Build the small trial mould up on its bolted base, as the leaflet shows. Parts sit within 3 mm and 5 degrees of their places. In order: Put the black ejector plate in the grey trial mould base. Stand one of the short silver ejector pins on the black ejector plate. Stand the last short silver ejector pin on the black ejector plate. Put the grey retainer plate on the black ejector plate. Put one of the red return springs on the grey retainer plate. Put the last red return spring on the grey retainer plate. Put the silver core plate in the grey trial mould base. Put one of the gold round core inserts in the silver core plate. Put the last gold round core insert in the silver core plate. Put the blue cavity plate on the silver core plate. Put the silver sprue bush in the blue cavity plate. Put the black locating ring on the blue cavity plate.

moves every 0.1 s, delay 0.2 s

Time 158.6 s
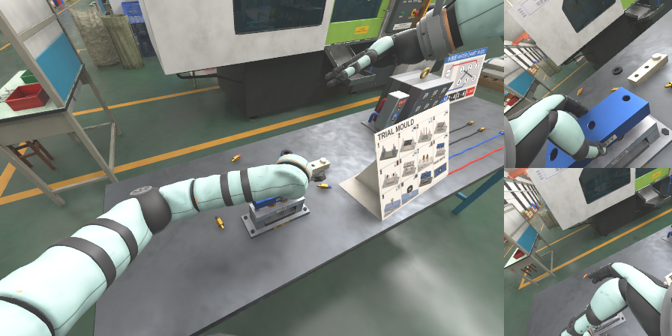C544 R537534343413548491513540591081t513490603i518589604m503589605e615541277 L518618349515599508541501409049t512489605i517427607m504427606e448584309

L499496496502501495500
L498497496502500495500
L498501497501500497500
L499504499
L499505499
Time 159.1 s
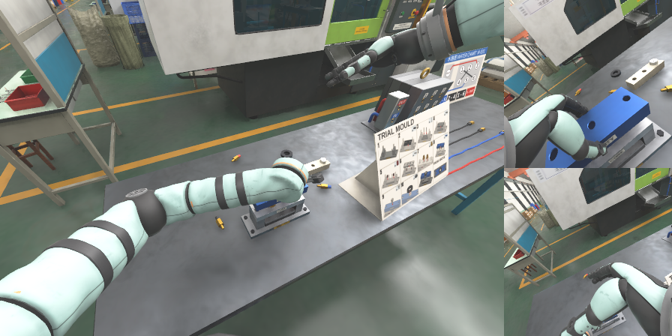C544 R537534343413548491513540591081t513490603i518589604m503589605e615541277 L518618348522597510540501408049t512489605i517427607m504427606e445586308

L499506498
L499506498
L498507498
L498506498
L499505498
